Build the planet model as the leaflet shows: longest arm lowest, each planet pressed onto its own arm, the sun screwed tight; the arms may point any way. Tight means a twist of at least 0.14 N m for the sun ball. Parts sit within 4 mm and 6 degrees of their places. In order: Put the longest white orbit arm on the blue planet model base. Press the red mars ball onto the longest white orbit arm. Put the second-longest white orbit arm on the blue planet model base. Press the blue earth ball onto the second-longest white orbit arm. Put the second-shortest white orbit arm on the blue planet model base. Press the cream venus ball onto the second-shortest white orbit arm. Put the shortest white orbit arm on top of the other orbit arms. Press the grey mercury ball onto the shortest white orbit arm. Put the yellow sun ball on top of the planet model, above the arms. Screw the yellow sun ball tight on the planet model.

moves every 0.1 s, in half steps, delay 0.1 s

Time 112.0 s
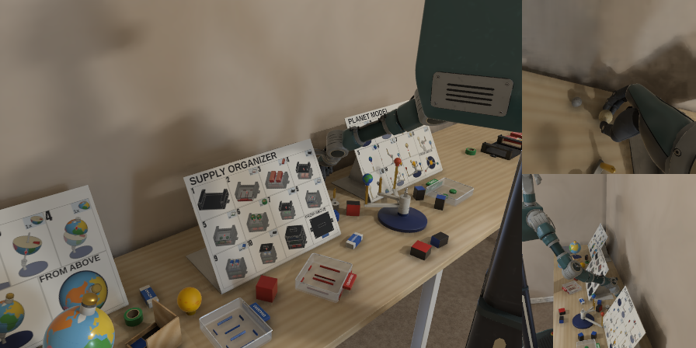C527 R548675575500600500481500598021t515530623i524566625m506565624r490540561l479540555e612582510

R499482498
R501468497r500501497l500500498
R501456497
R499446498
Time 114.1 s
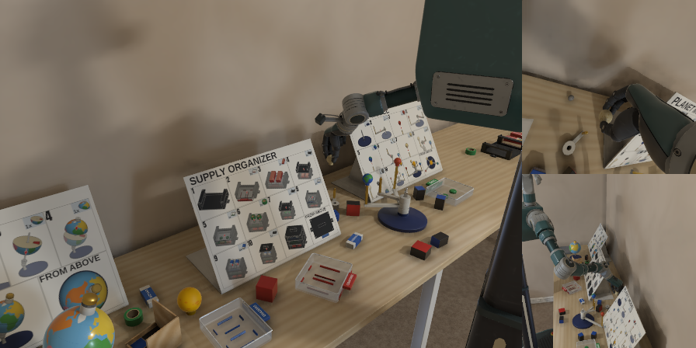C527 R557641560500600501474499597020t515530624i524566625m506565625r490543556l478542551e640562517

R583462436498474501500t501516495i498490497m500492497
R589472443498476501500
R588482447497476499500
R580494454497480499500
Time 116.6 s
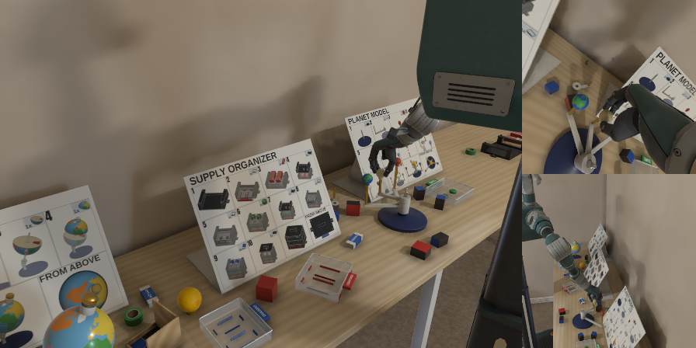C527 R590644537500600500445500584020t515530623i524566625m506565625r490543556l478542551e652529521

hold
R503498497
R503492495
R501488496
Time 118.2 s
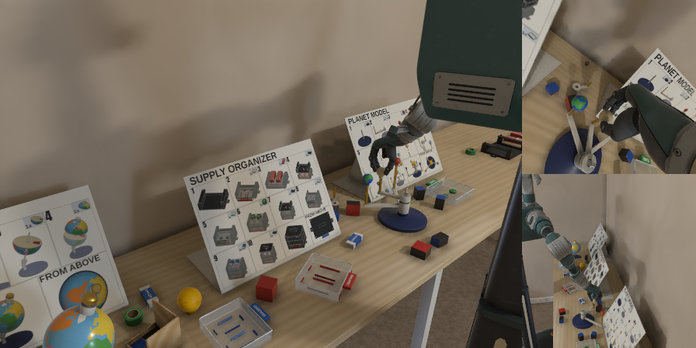C527 R590643537500600500445500584020t515530624i523565625m506565625r490543556l478542551e652527522

R499504498t500504499i500497499m500498499
Rt500499500i500501500m500501500
Rt500499500i500501500
Rt500498500i500502500m500502500
Rt500498500i500502500m500503500
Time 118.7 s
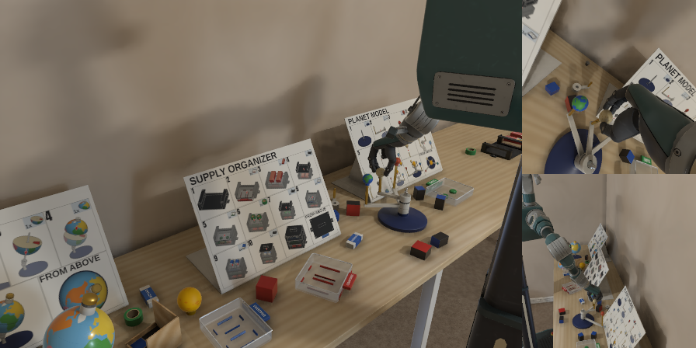C527 R590643537500600500445500584024t515528624i524567625m506566625r490543556l478542551e652528522

Rt500494500i500506500m500507500r500499501l500499501
R499500498t500488500i500509500m500510500r500499502
Rt500491500r500498506l501498505
Rr500499504l501499504
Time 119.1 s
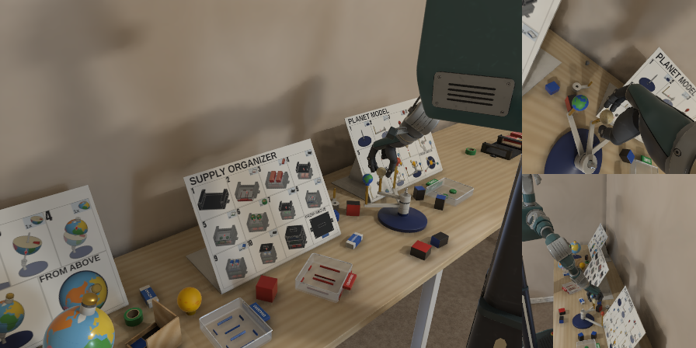C527 R590644537500600500445500584041t515519624i524575625m506575625r490542557l478541552e652529522

Rr500499507l501499506
Rm501500500
R499496498r500499503l500499503
R499488498r500500501
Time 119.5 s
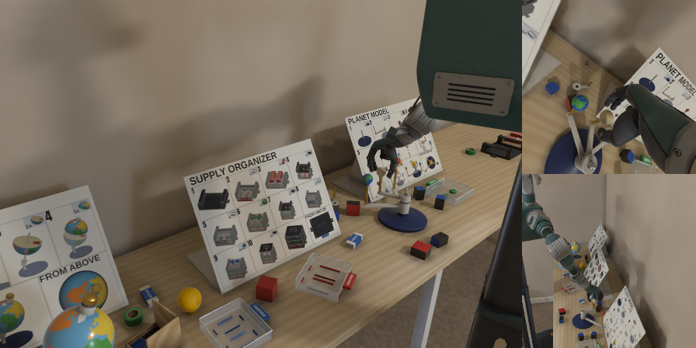C527 R590644537500600500445500584046t515517624i524577625m506578625r490541565l479539558e652529522

R499478496r500500501l500500501
R494468500500496500500
R486458502500492500500
R470456511500484500500
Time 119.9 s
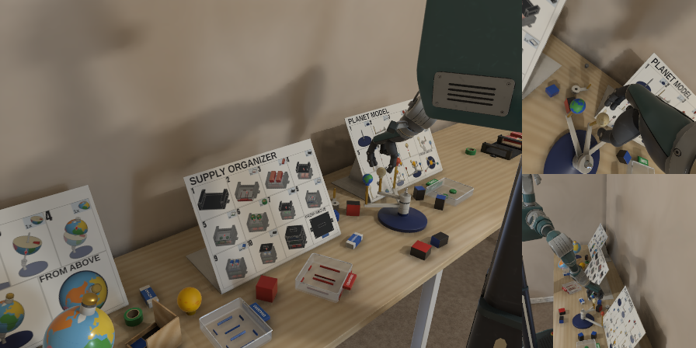C527 R589638538500600500444500583046t515516624i524577625m507577625r490540566l478539560e650523523

R452458519500476500500
R439462525500470500500
R437470526500466500500
R443484520500466500500
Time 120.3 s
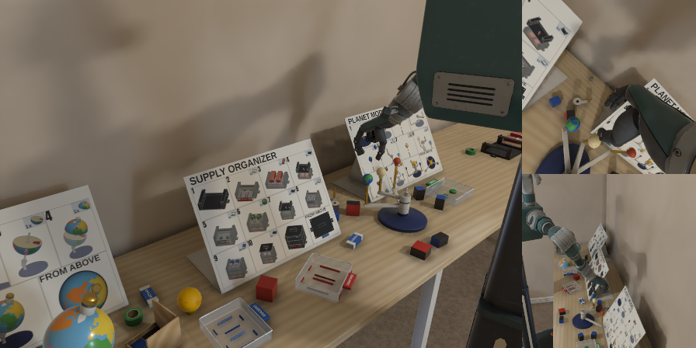C527 R579630542500600500429500571046t515516624i524577625m507577625r490540566l478539560e647517525

R450498514500470500500
R454508508501472502500e525572480
R459520504501472502500e521582479
R461530502503470501500
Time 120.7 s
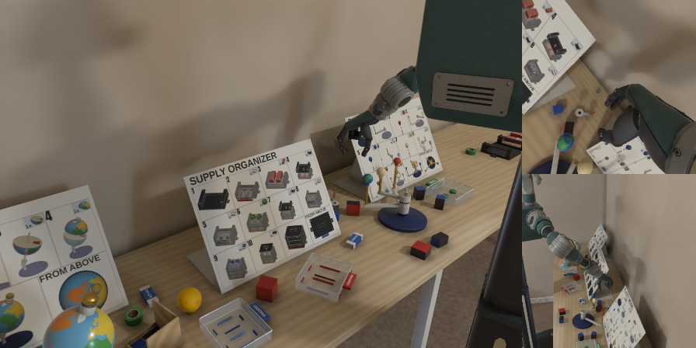C527 R568630546500600499415500553046t515516624i524577625m507577625r490540566l478539560e650526523

R462544499502466499500
R468554497500464500500
R472552496501464502500
R480550498503466501500e468542506
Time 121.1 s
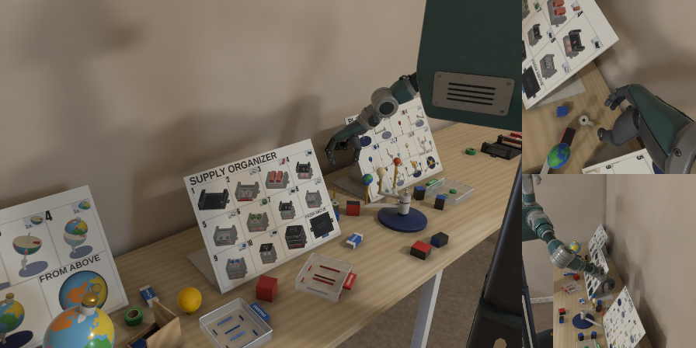C527 R561640546500600499405500531046t515516624i524577625m507577625r490540566l478539560e648541522

R484556497502470499500
R487566493502474499500
R490564495501480502500
R496558493500488500500
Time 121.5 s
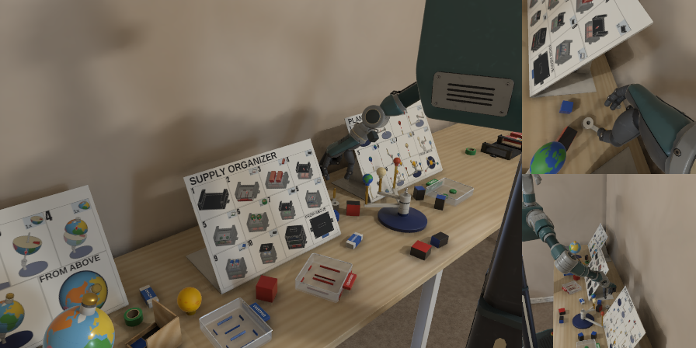C527 R557654546500600500401500511046t515516624i524577625m507577625r490540566l478539560e641552522

R498542494502494499500
R499526498
R499512498
R499502496500500500500
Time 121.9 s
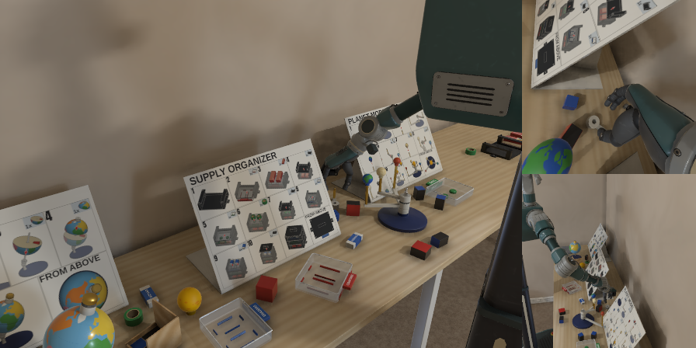C527 R557662546500600500400500507046t515516624i524577625m507577625r490540566l478539560e637561519

hold
hold
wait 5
R501508496
R501520496
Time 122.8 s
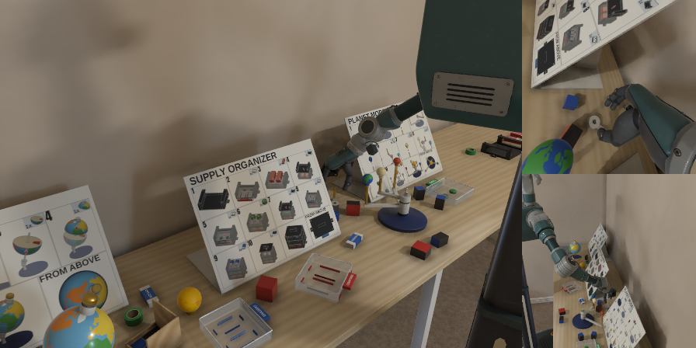C527 R557662546500600500400500507046t515516624i524577625m507577625r490540566l478539560e637562518

R500538494
R500550494
R500552494
R499542496t500502500i500498500m500498500
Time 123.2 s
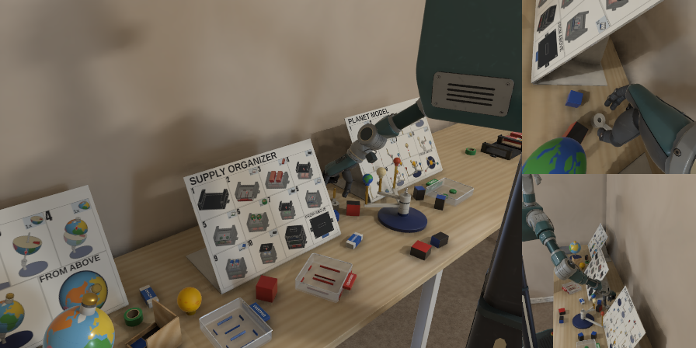C527 R557670546500600500400500507046t515516624i524577625m507577625r490540566l478539560e635568515

R499528496t500508500i500492500m500492500
R501516497t500511500i500489500m500488500
Rt500510500i500489500m500489500
Rt500504500i500496500m500495500
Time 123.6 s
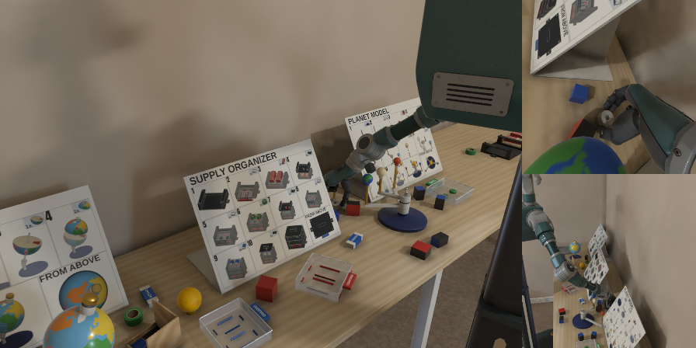C527 R557677546500600500400500507032t515523624i524570625m507570625r490540566l478539560e631575512

Rt501500500i499500500m500499499
Rt501509498i499497499m499496498r500500498l501500498
Rt502516496i499493498m499492497r500500497
Rt501518495i499492498m499491497r500500497l501500497
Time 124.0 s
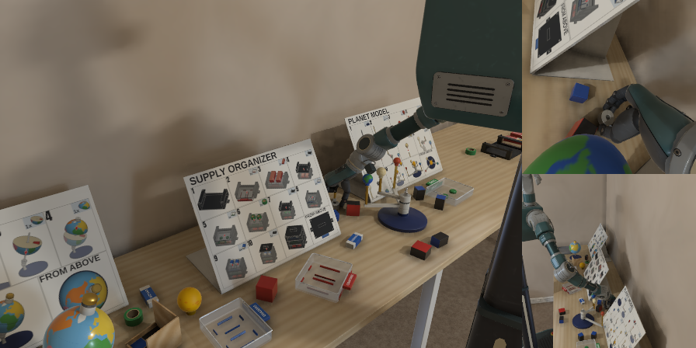C527 R557677546500600500400500507027t515525624i524566625m506567625r490540566l479539559e631575511

Rt501518495i499490498m500489497r500500497
Rr500500497l501500497
R499492496t500512497i499494498m500492497r500500497
R501484496m500493497r500500497l500500498
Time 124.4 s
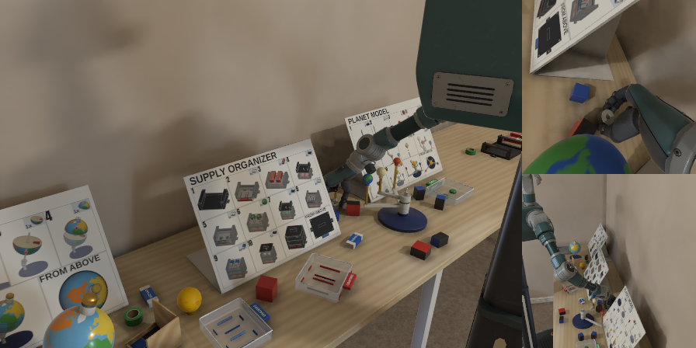C527 R557677546500600500400500507024t516527624i524565625m506566625r490540562l479539556e631575511

R501470497r500500497l500500498
R501458497l500501498e517464522
R501446497e519452528
R499440496t499513497r500501498l500501499
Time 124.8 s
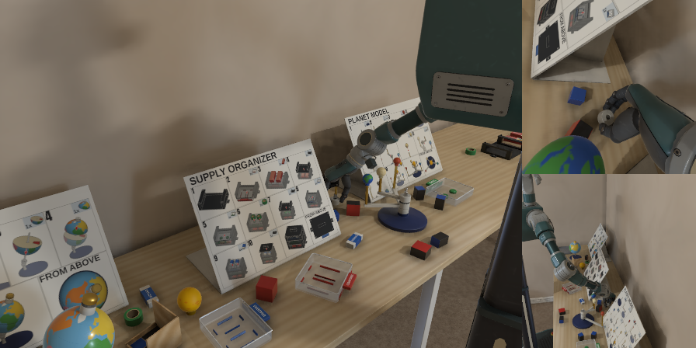C527 R557672546500600500400500507025t515526624i524565625m506566625r490540558l479539553e634570514

R501452496
R501468496
R501484496i499495499r499501499l500501499
hold
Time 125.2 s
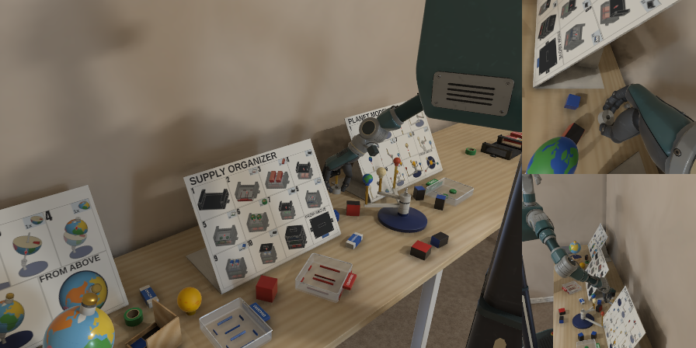C527 R557662546500600500400500507025t514526624i524565625m506566625r491541557l479540552e638561519

hold
Rr500502499
R501496496
R501486497
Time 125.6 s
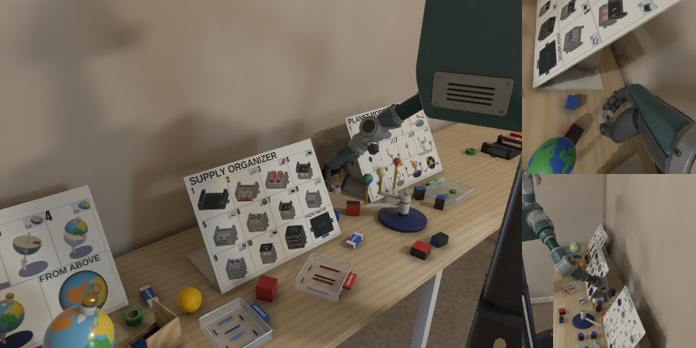C527 R557661546500600500400500507025t514526624i524565625m506566625r490543556l478541551e638560519

R503472497500502500500
R505448496500504500500
R505426494500506500500
R508406493500510500500t501514496i499494498
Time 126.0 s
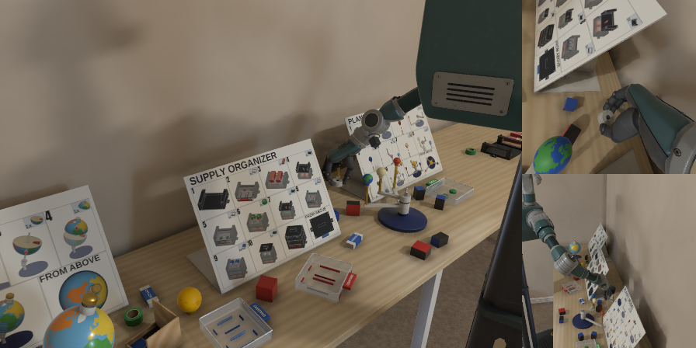C527 R558654546500600500400500509025t514526624i524565625m506566625r490543555l478541551e640555521

R513396490500514500500t501515496m500492497
R522396489500520500500t501517495i499493498m500491497
R531406484500524500500t501519494i499492498m500490496
R536428480500524500500
